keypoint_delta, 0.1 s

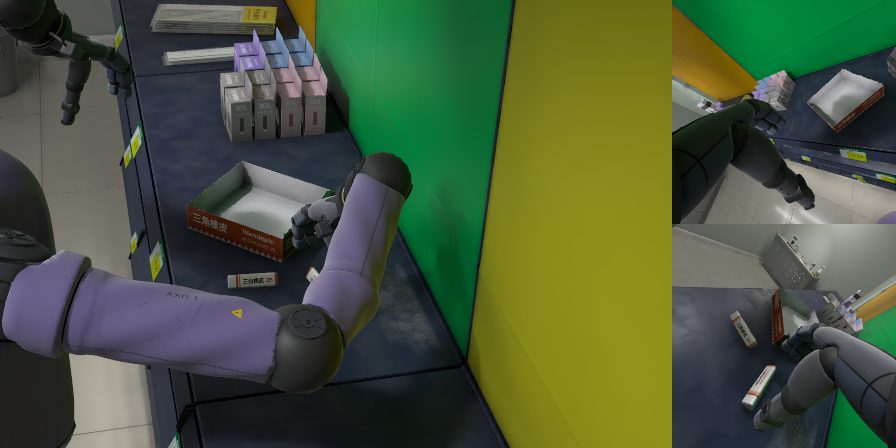R 10 867 1194, -1 100 2, -53 -2 85, 83, tips 17 -10 104, 26 91 107, 7 91 107. L -305 690 1295, 0 100 0, -52 0 -85, 83, tips 17 11 104, 26 -92 107, 7 -92 107. Camera 923, 2 56 83, 100 -3 0

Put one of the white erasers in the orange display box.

R503506499499500500499500500t500499500i500500500m500501500 L500500500500500500500500500
